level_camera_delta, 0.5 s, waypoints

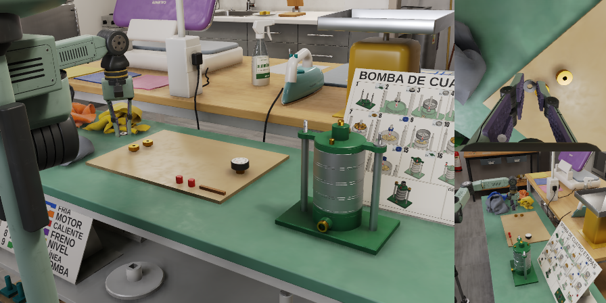R -317 424 1325, 0 100 0, 97 0 23, 19. Base. Camera 495, -1 36 93, 100 4 0

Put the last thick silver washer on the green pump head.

R535455468500508500490 B500500500
